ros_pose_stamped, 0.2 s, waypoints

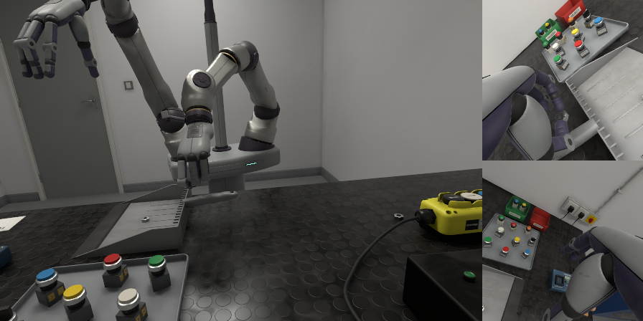R 514 -430 1154, 0 0 -100, 85 -53 0, 106, tips 16 -12 136, 28 115 137, 6 116 138, -18 116 134. L 581 -223 881, 0 1 -100, -94 34 0, 0, tips 17 -35 113, 24 -64 114, 5 -34 92, -11 -29 82. Camera 1174 -301 1112, -91 30 -28, 33 94 -7
right_pose: {position: {x: 0.5143, y: -0.4305, z: 1.1539}, orientation: {x: 0.874, y: 0.485, z: 0.000, w: 0.001}}
right_gripper: {position: 0.1056}
right_thumb: {thumb_x: 0.0164, thumb_y: -0.0121, thumb_z: 0.1357}
right_index: {index_x: 0.0284, index_y: 0.1147, index_z: 0.1373}
right_middle: {middle_x: 0.0055, middle_y: 0.1156, middle_z: 0.1378}
right_ring: {ring_x: -0.0176, ring_y: 0.1158, ring_z: 0.1339}
left_pose: {position: {x: 0.5809, y: -0.2234, z: 0.8811}, orientation: {x: -0.576, y: 0.818, z: 0.005, w: 0.006}}
left_gripper: {position: 0.0000}
left_thumb: {thumb_x: 0.0173, thumb_y: -0.0354, thumb_z: 0.1131}
left_index: {index_x: 0.0243, index_y: -0.0642, index_z: 0.1141}
left_middle: {middle_x: 0.0055, middle_y: -0.0344, middle_z: 0.0922}
left_ring: {ring_x: -0.0109, ring_y: -0.0293, ring_z: 0.0821}

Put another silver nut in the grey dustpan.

right_pose: {position: {x: 0.5142, y: -0.4304, z: 1.1539}, orientation: {x: 0.874, y: 0.485, z: 0.001, w: 0.001}}
left_pose: {position: {x: 0.5525, y: -0.2823, z: 0.8822}, orientation: {x: -0.491, y: 0.871, z: 0.002, w: 0.002}}
left_gripper: {position: 0.0003}
left_thumb: {thumb_x: 0.0179, thumb_y: -0.0362, thumb_z: 0.1125}
left_index: {index_x: 0.0243, index_y: -0.0625, index_z: 0.1134}
left_middle: {middle_x: 0.0055, middle_y: -0.0344, middle_z: 0.0921}
left_ring: {ring_x: -0.0109, ring_y: -0.0291, ring_z: 0.0826}
